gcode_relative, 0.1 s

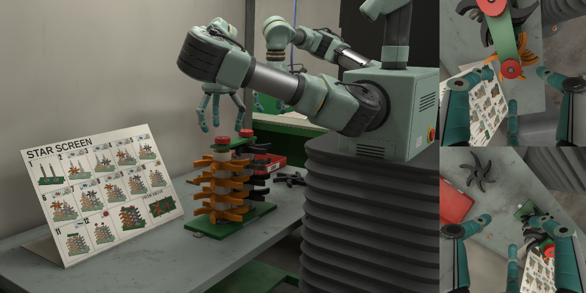R 401 -41 1088, 0 0 -100, -21 98 0, 71, tips 0 -49 147, 35 20 147, -35 20 147. L 402 248 1077, 0 0 -100, -96 -29 0, 79, tips 0 53 147, 39 -22 147, -39 -22 147. Base. Camera -348 1233 1331, 59 -77 -25, -80 -61 1

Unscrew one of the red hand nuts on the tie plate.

T1 G91 G1 X0.0 Y0.0 Z0.0 A0.0 B0.0 C0.0 S61.5
T1 M100 (index) -1.9 -1.0 -0.4
T1 M100 (middle) 1.9 -1.0 -0.4
T2 G91 G1 X-0.1 Y-0.5 Z-0.8 A0.1 B-0.2 C-0.4 S69.1
T2 M100 (thumb) 0.0 -2.8 0.0
